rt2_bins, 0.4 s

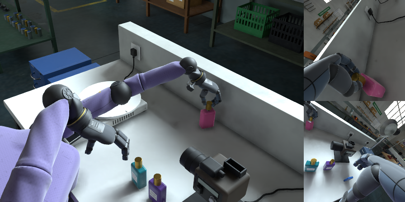R 414 21 312, 0 0 -100, 100 0 0, 83, tips 17 -11 104, 26 92 107, 7 92 107. L 728 535 131, 2 8 -100, -100 -6 -3, 17, tips 17 -21 105, 26 -54 106, 7 -54 106. Camera 597 -576 910, -9 81 -58, 99 10 0

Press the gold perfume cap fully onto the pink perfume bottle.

0 128 128 128 128 128 128 0 128 128 128 128 128 128 128 128 128 128 127 119 128 128 128 248 128 128 128 128 128 128 128 128 128
